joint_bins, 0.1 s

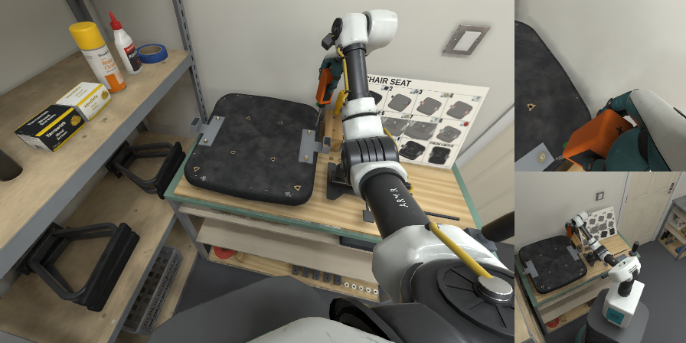R joints 58 30 67 24 -88 -4, 625 -478 297, 2 2 -100, 99 -14 1, 36, tips 15 20 124, 23 71 125, 6 71 125, -10 43 56, -22 42 51. Torso joints 381. Base. Head -20 50. Camera 74 -32 677, 59 -22 -78, -34 -94 0

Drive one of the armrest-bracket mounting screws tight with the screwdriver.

125 126 132 127 127 130 56 128 128 128 128 128 128 128 128 128 128 128 128 128 128 128 128 128 128 128 128 128
